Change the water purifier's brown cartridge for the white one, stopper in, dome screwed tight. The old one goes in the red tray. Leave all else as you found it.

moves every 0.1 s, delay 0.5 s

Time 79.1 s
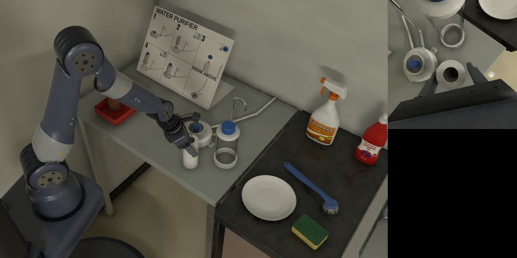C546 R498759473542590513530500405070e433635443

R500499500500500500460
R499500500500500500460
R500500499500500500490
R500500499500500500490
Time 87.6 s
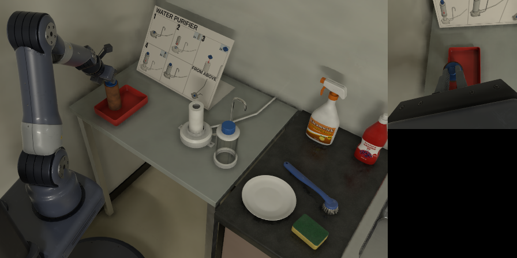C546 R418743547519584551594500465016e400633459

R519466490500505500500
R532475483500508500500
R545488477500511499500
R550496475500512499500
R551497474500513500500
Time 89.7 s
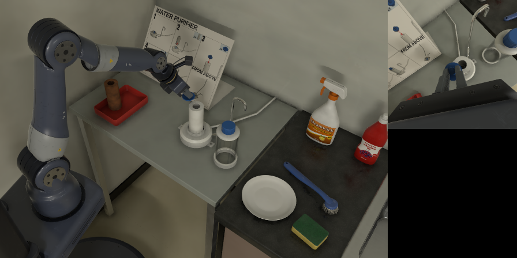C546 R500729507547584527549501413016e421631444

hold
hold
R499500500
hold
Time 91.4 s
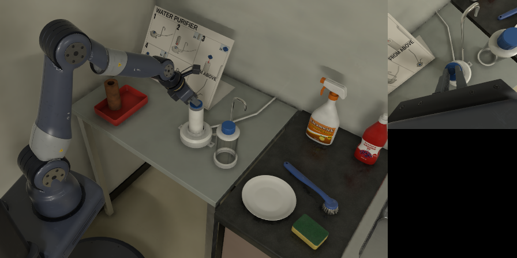C546 R502734506548584526548500412016e423632446

R500499500500500500528
hold
R499498499
R499497499
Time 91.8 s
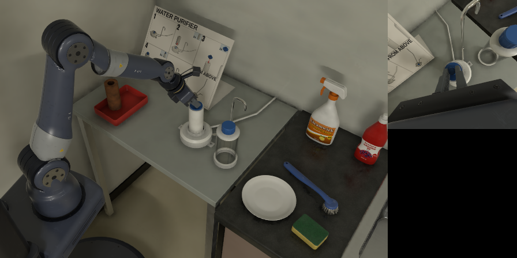C546 R502735506548584526548500412016e424633447

R500496499
R500495499500501501500
R503486496499502502500
R508479491498503504500
R518482478497508511500
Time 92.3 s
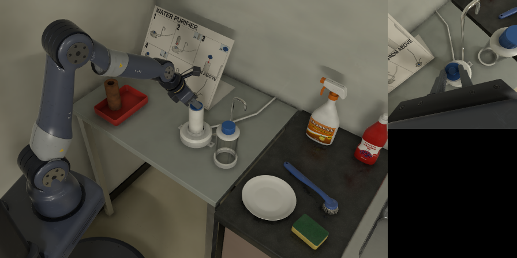C546 R502735506548584526548500412041e424633446

R528490466495512518528
R533495461494514521500
R534498460494514522500
R532500462494514521500
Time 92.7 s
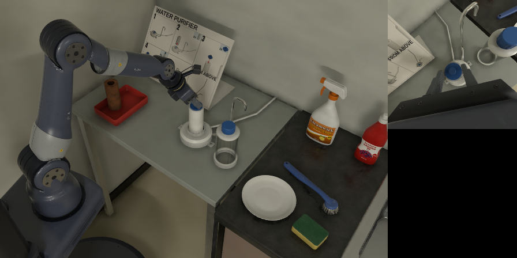C546 R503731505547585525546500411044e423632445

R530500463494514520500
R521503473495510514500
R512505483497506508500
R505503492
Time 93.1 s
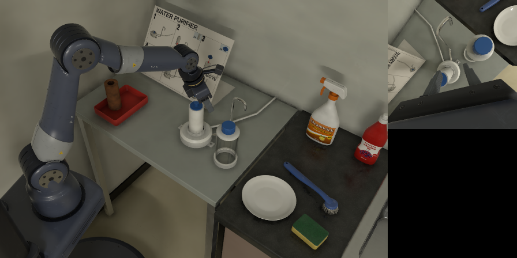C546 R515726491526596511529503404062e436637444

R500500498499501501500
hold
R499500500
R500500499500500500496
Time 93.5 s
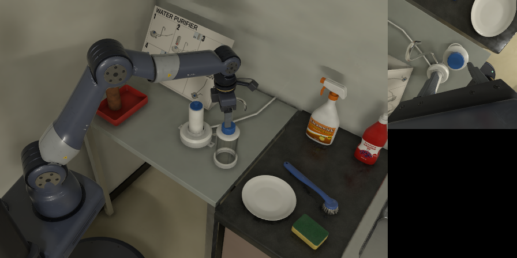C546 R527727478502600501512501401072e451648445

R500504500
R500509500500500500490
R500516500
R501519500
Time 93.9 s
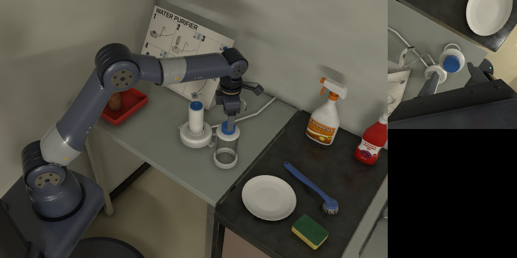C546 R527728477500600500510500401072e452648445

R501516500
R500512500
R499506499
hold
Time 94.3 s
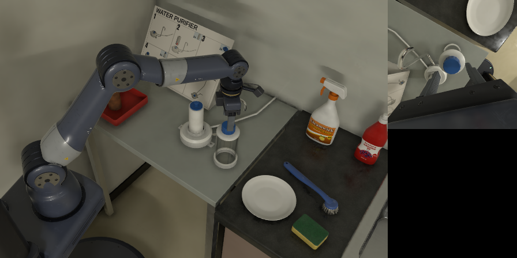C546 R528732477499600500510500401060e453650446

hold
R499499500501500499460
R499499500501500499460
R499499499500500500460
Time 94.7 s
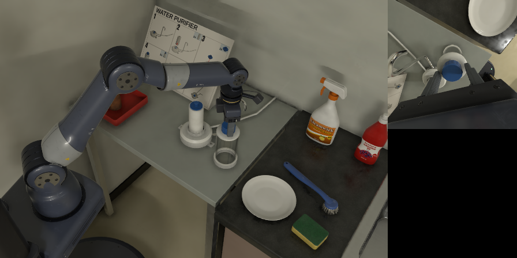C546 R528738477499600500510500401060e455651446

R499500499500500500460
R499500500500500500490
R499500500500500500490
R499500500500500500490
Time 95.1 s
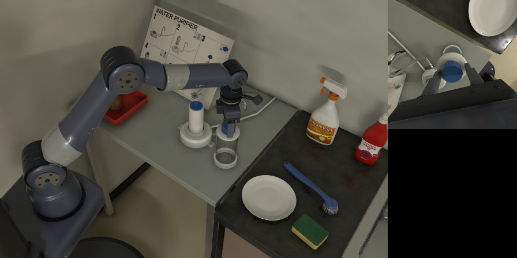C546 R528737477500600501510500401049e454651446

hold
hold
hold
hold
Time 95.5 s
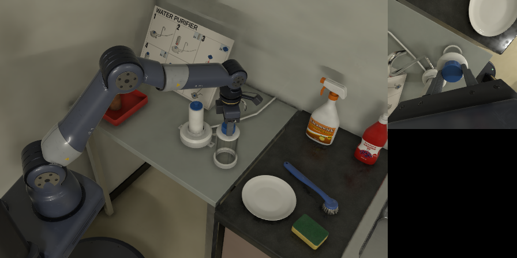C546 R528737477500600500510500401045e454651446

R498491499
R496479498
R494463497
R492451496
R491445496
R491444496
R490445497500499500500
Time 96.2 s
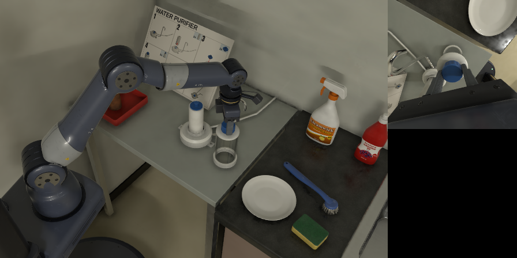C546 R527734477500600500510500401045e453649445

R489448500500498500500
R484451511500495500500
R479458522500492500500
R474473534500488500500
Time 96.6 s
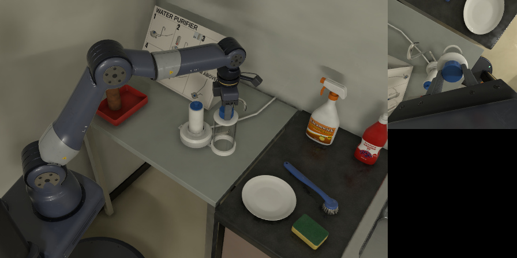C546 R524712475500600500510500401045e446643443

R473487542500486500500
R472494546500485500500
R473499546500484500500
R477515537500487500500
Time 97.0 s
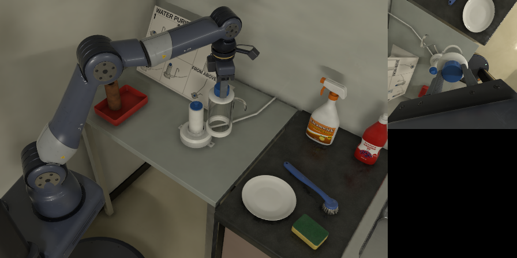C546 R518691480500600500517500401045e441640443

R484532526500491500500
R492543513
R498549504
R500552499
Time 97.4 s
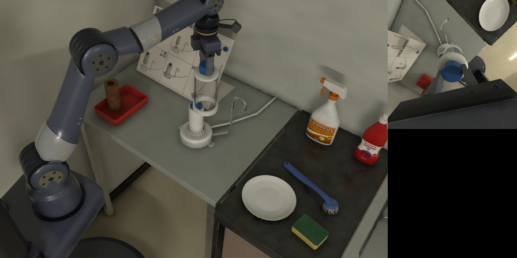C546 R505689501501600500541500409045e437640450

R500550499
R500536499
R499524499
R499511499
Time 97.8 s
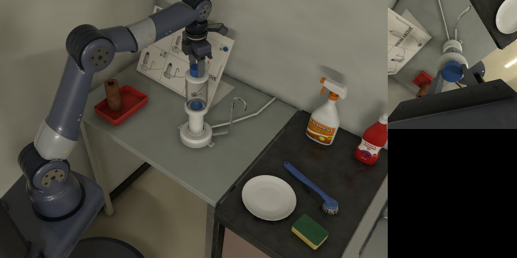C546 R501706506500600500546500411045e435640453

R499504499
hold
hold
hold
